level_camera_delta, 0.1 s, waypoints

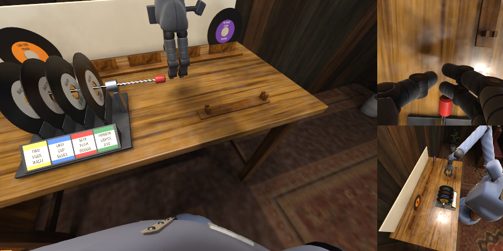R -41 223 404, 1 100 0, 32 -1 -95, 3, tips 0 -15 176, 15 12 178, -15 9 178. Base. Head 8 50. Camera 1117, 0 77 64, 100 0 0

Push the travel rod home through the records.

R497500499500500500498t500505500i500496500m500498500 B500500500 E498497
